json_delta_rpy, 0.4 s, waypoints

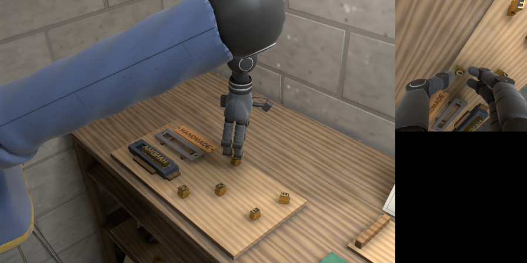R 722 -130 81, -7 -1 -100, -71 -70 6, 27, tips 0 -26 177, 15 24 178, -15 24 178. Camera 226 -997 829, 33 75 -57, 90 -44 -6

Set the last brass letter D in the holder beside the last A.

{"arm": {"position": {"x": 3.5, "y": -2.9, "z": -29.7}, "rotation": {"roll": -0.2, "pitch": -0.3, "yaw": 0.5}, "thumb": {"thumb_x": 0.0, "thumb_y": -0.1, "thumb_z": -0.1}, "index": {"index_x": 0.0, "index_y": -0.1, "index_z": 0.1}, "middle": {"middle_x": 0.0, "middle_y": 0.1, "middle_z": -0.1}}}
